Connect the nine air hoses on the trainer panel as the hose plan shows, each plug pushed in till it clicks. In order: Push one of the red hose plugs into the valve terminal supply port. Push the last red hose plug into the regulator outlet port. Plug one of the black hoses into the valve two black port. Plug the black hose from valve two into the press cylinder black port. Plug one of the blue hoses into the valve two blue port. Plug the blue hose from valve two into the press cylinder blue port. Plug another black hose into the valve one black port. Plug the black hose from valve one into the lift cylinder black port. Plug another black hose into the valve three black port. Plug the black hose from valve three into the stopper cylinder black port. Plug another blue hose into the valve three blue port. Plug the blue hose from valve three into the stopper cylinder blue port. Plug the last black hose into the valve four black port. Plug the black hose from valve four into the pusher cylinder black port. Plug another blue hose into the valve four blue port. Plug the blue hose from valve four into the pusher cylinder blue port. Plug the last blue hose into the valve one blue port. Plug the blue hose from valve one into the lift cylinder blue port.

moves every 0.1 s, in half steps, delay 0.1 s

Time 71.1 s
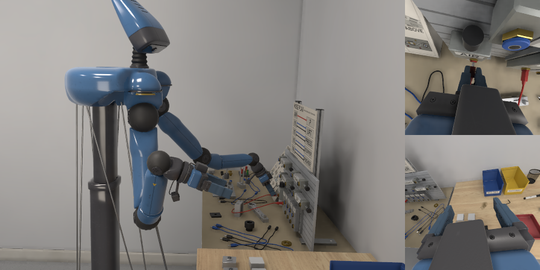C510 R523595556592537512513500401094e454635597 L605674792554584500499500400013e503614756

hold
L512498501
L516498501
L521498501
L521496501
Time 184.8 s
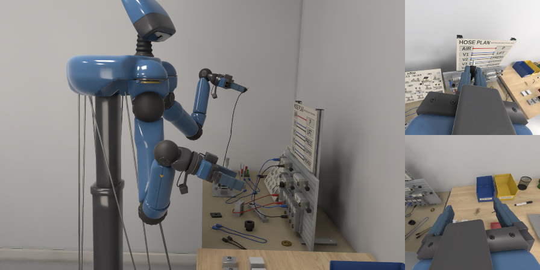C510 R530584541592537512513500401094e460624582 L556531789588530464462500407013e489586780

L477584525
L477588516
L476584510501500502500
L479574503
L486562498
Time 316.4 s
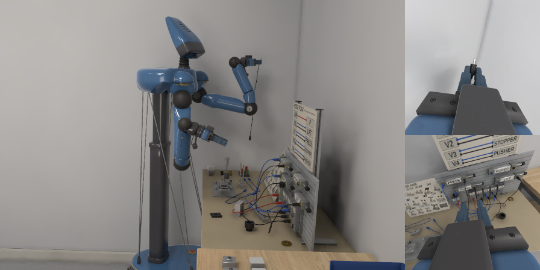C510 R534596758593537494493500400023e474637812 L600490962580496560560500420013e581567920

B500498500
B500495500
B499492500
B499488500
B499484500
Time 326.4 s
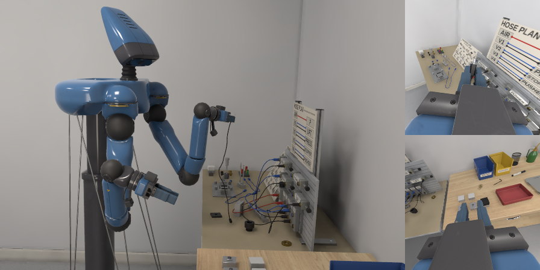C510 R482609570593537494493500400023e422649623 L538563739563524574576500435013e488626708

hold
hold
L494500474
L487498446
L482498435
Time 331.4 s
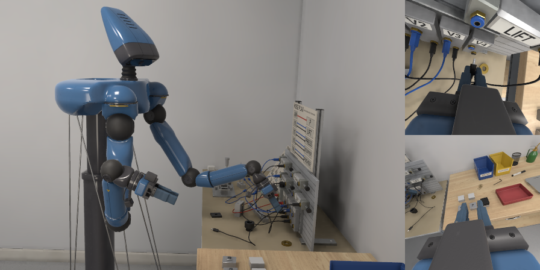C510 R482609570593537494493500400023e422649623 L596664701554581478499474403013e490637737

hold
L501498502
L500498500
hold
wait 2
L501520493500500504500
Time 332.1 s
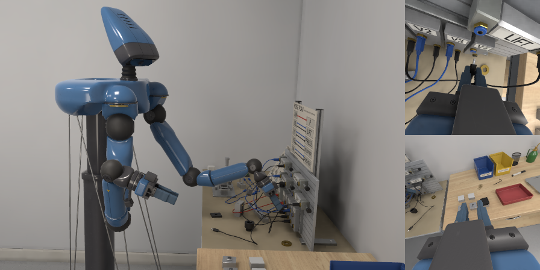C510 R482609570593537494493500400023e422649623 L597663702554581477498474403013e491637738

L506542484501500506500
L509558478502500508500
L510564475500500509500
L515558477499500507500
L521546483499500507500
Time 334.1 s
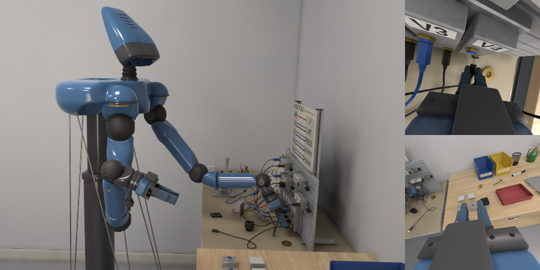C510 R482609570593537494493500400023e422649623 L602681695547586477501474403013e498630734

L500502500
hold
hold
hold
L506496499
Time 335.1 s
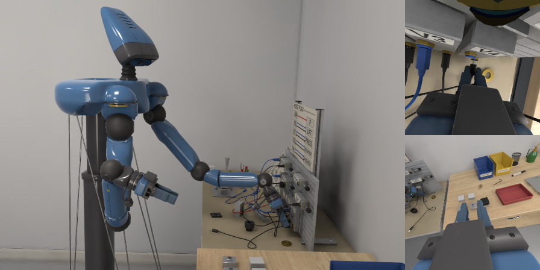C510 R481609570593537494493500400023e422649623 L604681695545586477500474403013e501627733

hold
L513496500
L520494499
L524494499
L529494499
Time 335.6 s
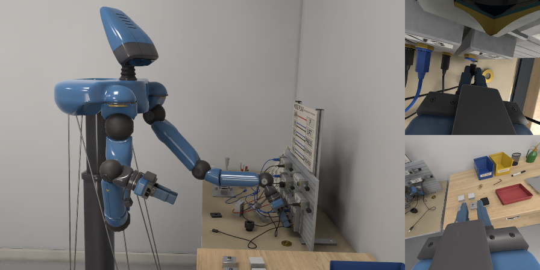C510 R481609570593537494493500400023e422649623 L604681695544587477500475403013e503626733

L533494499
L535494499
hold
L529496499
hold
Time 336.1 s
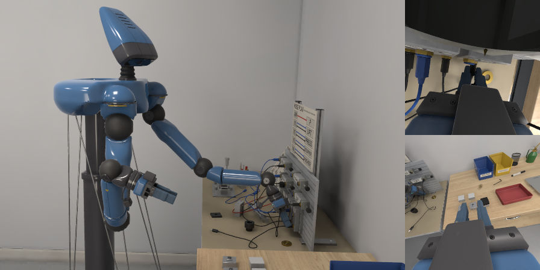C510 R480609570593537494493500400023e422649623 L606680695543587477500475403013e505623732

hold
L520498499
L511498499
L502500499
L496500497
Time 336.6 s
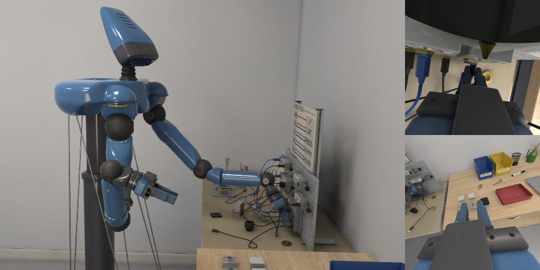C510 R482609570593537494493500400023e422649623 L606680695545586477500474403013e503626733

L495500498
hold
hold
L497500499501500502500
L499498498500502504500
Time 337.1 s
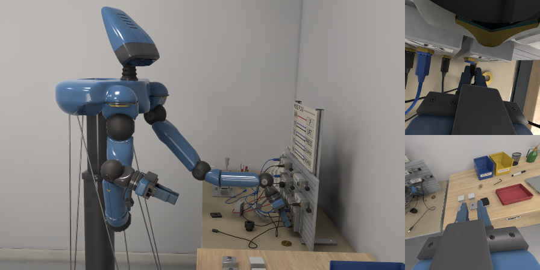C510 R482609570593537494493500400023e422649623 L606680695546586477500474403013e502627733

L500498500500502504500
L504498498500502504500
L509498500
L515496499
L521496498
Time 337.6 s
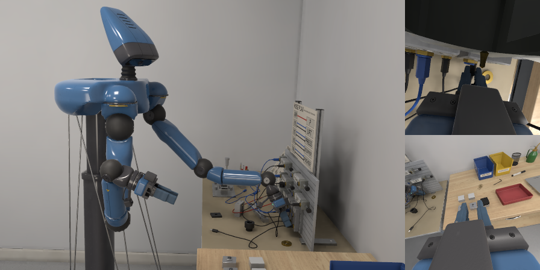C510 R481609570593537494493500400023e422649623 L606680695542588477500475403013e505624733

L526496498
hold
L526494498
hold
hold
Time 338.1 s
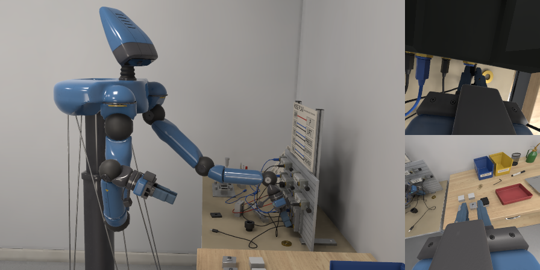C510 R481609570593537494493500400023e422649623 L606680695540589477500475403013e507621732

L518496500
L511496499
L502498499
L496498497
L495498498
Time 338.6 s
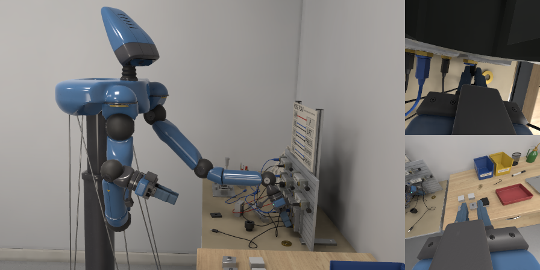C510 R482609570593537494493500400023e422649623 L606680695542588477500475403013e505624733

hold
hold
L497498499
L500498500500500500510
L500498500500500500506
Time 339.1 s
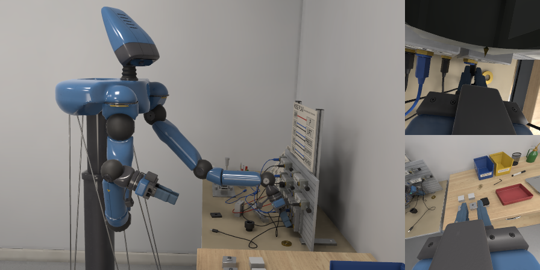C510 R482609570593537494493500400023e422649623 L606680695543587477500475403013e504625733

hold
L499498498
hold
hold
hold
L501500502500498496500
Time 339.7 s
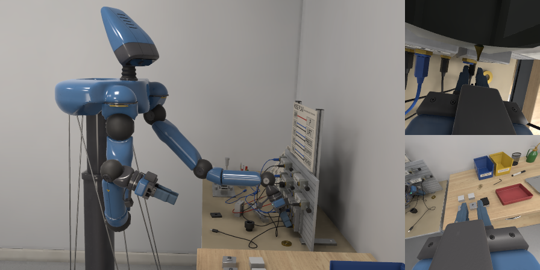C510 R482609570593537494493500400023e422649623 L606680695543587477500475403019e504625733

L501498502500498491500
L498498501499498489500
L500496500498496487500
L500498500499496489500
L501498502500498491500
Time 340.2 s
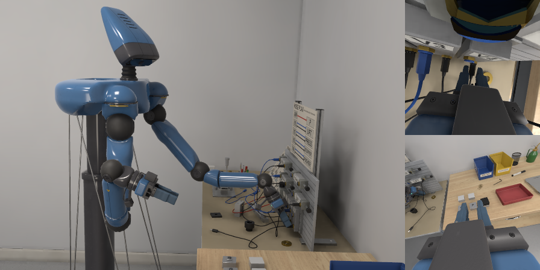C510 R482609570593537494493500400023e422649623 L606680695551583478500474403019e500629733

L501500502501500493500
hold
hold
L499500498500500500480
hold
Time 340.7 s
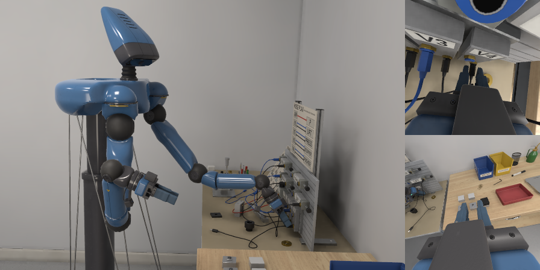C510 R482609570593537494493500400023e422649623 L606680695555581479500475403019e498631733

L500498500
hold
hold
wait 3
L507498501
L513496500
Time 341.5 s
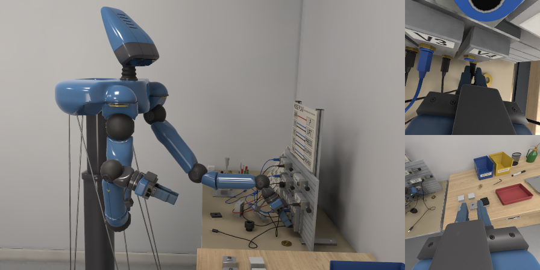C510 R482609570593537494493500400023e422649623 L606680695554581478500475403013e498630733

L522494500
L527494500
L527494500
L527494500
hold
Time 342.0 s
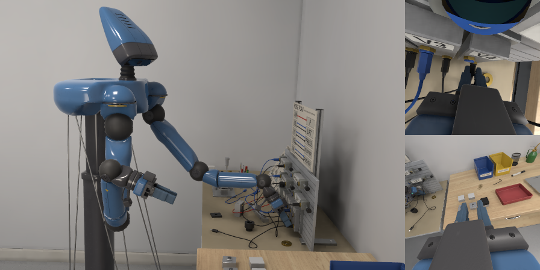C510 R481609570593537494493500400023e422649623 L606680695552583479500475403013e501628733

hold
L520494499
L511496499
L502496499
L496498500
L496498500
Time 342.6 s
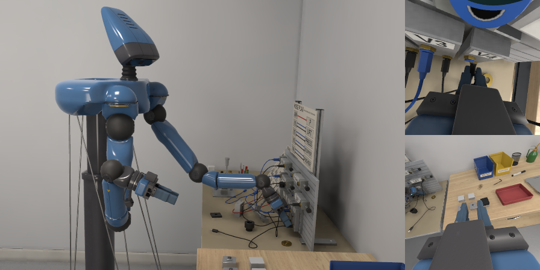C510 R482609570592538494493500400023e422649623 L606680695554581479500475403013e498631734

hold
hold
hold
L497498499
L499498498500500500510
L500498500500500500505
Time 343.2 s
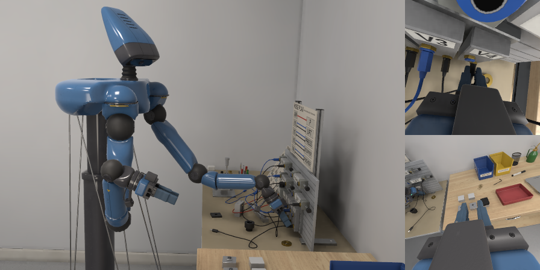C510 R482609570593537494493500400023e422649623 L606680695555581479500475403013e498631733

hold
hold
hold
hold
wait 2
L495480504
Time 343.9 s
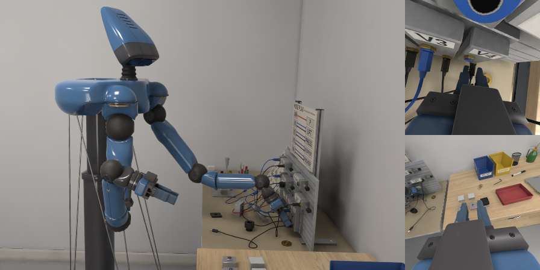C510 R482609570593537494493500400023e422649623 L606680695555581479500475403018e498631733

L490458512
L473436518
L454422520
L447414524499498498500
L448410526
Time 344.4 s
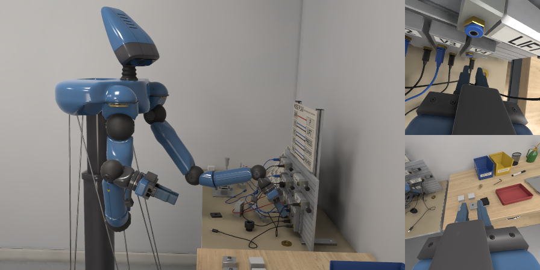C510 R482609570593537494493500400023e422649623 L600667699555581479500474403018e493635736

L448408526500498496500
L448408526502498495505
L438420524502494495500
L426438521504490494500
L410478513508482494500
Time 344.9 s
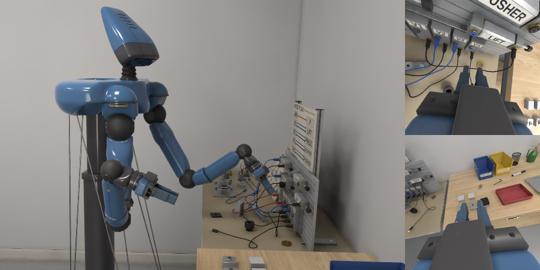C510 R482609570593537494493500400023e422649623 L585642705560578480501475403018e486640738

L402514504512474492500
L402536499513472491500
L403544498514472493500
L403546498514472493500
L402546499514472493500
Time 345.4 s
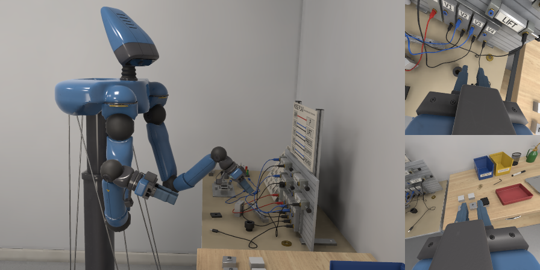C510 R482609569593537494493500400023e422649623 L556646706567574505524485404023e459650740

L401546497515474495500
L403546496514474497500
L403546498514474497500
L405546497514474497500
L421536498513478498500
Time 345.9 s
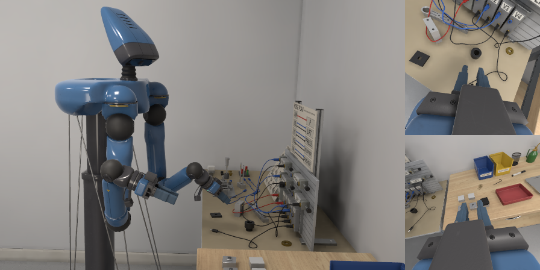C510 R482609570593537494493500400023e422649623 L531658706567569529544495410023e447652745

L446526500508486498500
L471516501504492500500
hold
hold
hold
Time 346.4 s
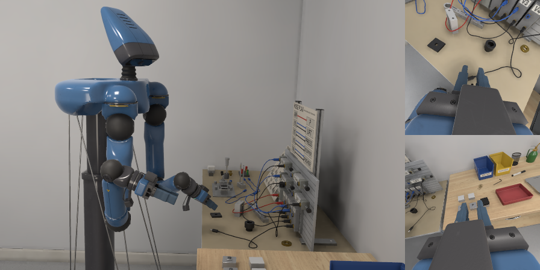C510 R482609570593537494493500400023e422649623 L518664706564565542555500416023e445652747

hold
R505508524501492502500 L511492517500506500500
R512520552499484503500 L524484540502512499500
R519530580500476504500 L538476564501516497500
R523536598499470507500 L546468580502522495500
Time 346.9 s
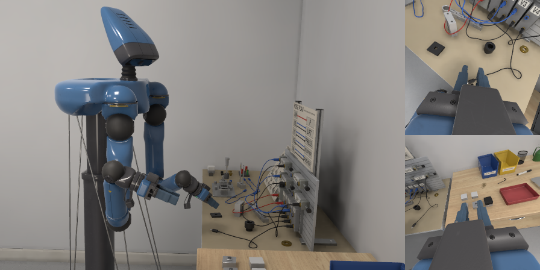C510 R483611575592538500499500400023e422650626 L521662709565565539551500414023e443652750

R523538607499468507500 L547464586504526494500
R523540607499466507500 L545460587504528494500
R521540603499466507500 L540458585502528490500
R521540601498466505500 L535456585503530488500
R519538598498468505500 L531456581503530488500
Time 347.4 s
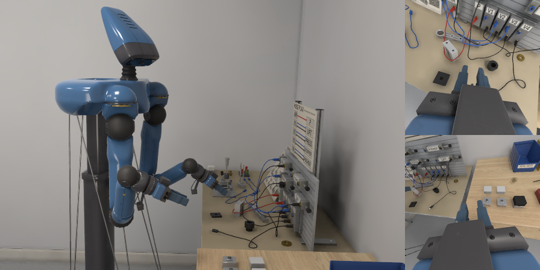C510 R489622603586545526529500404023e421652642 L533652733576561523529500404023e430651761

R519536593498470505500 L527458578503528488500
R520536591498472505500 L528460575502526490500
R518534587498472505500 L527462574502526490500
R516534588496472506500 L525460574501526488500
R511532595495470504500 L518454578499524489500
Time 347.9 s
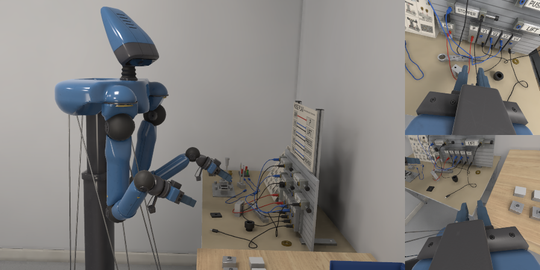C510 R494632629573549548555500416023e415652653 L541641754585553502502500400023e422650752

R505530602495470504500 L506448581499524489500
R498528606495470504500 L488442580499522489500
R493526608495470504500 L474438579498518492500
R488524608494470505500 L466438577498516492500
R487522609494470505500 L465438575499516494500
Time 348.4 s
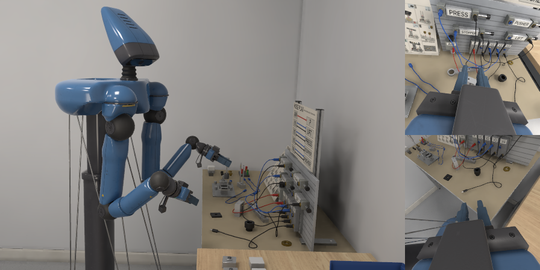C510 R495641658554555564576500435023e405651656 L540626776588544483481500402023e439652751

R488520608495470504500 L465438575499516494500
R487516609495472503500 L468444571497514495500
R484504608493476504500 L475456554498510496500
R479492606493480504500 L484470537498508496500
R475486604495484503500 L493486517
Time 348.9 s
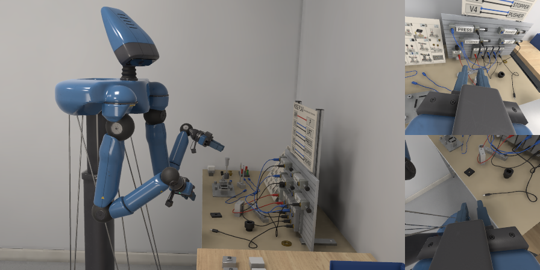C510 R491646688533561572591500458023e403651647 L531611796587538470468501405023e453650770

R474482602495486503500
R474480602495486503500
R477480598495488503500
R483484579495490503500
R488488553496492502500
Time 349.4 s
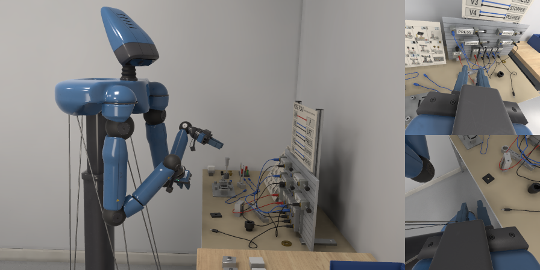C510 R483641718521567571596500472023e418652646 L530609798587537468466501406023e454649773

R494494525 L500498500
hold
hold
R500498500
hold
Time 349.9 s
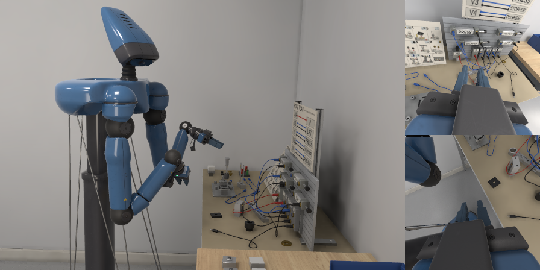C510 R482640723519568571597500474023e421652648 L530609798587537468466501406023e454649773

hold
R500494500e499494498 L500494500e500494500
R500480500e499482498 L500482500e500482500
R500466500e500466500 L499466498e500466500
R500454500e503458501 L499454498e502458504
